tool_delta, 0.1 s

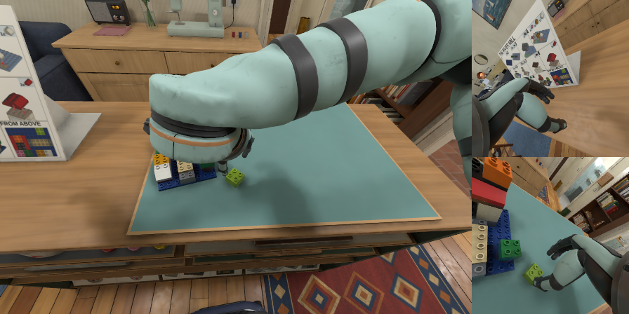R 9 274 217, 0 100 0, 53 0 85, 48, tips 13 9 104, 18 69 105, 4 69 105. L -357 196 138, 0 100 0, 74 0 -67, 44, tips 12 -11 104, 18 -67 105, 3 -67 105. Base. Head -9 32. Camera 347, 4 77 64, 100 -5 0

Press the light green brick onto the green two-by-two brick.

R494500511500500511501t500500500i500501500m500501500 L500500500500500500501t500500500i500500500m500500500 B500500500
